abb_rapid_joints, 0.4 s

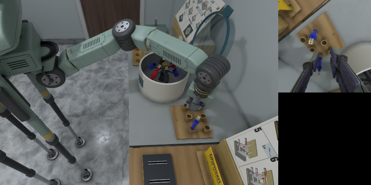R joints 4 112 93 68 82 101 73, 742 -352 187, 19 16 -97, -59 81 1, 28. Torso joints 609. Base. Camera 373 -624 732, 25 59 -77, 92 -38 1
MoveAbsJ [4.2,111.8,93.1,68.0,82.0,100.6,73.0], vmax, fine, tool0;
g_MoveTo 27.5;
Set_torso [608.9];
Set_base [0.0,0.0,0.0];

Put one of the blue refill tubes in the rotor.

MoveAbsJ [14.1,110.6,96.8,58.0,84.8,101.5,70.4], vmax, fine, tool0;
